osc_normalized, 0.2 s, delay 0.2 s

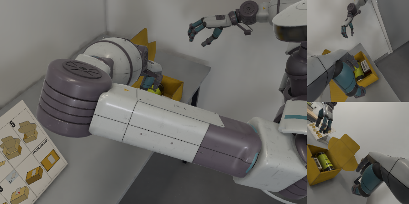R 551 -558 1049, 48 11 -87, 74 48 47, 50, tips 21 23 153, 30 93 155, 6 93 154. L 582 -115 1039, 10 -3 -99, -1 100 -3, 72, tips 21 -11 153, 30 -104 155, 6 -103 154. Base. Camera 156 753 1810, 32 -69 -65, -89 -45 4

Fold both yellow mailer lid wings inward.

[0.067, 0.034, 0.034, -0.054, -0.008, 0.178, 0.16, 0.000, 0.000, 0.000, 0.000, 0.000, 0.000, 0.000, 0.000, 0.000, 0.060, 0.017, 0.045, -0.002, -0.024, -0.123, 0.13, 0.000, 0.010, 0.000, -0.001, 0.006, 0.000, 0.000, 0.005, 0.000, 0.000, 0.000, 0.000]
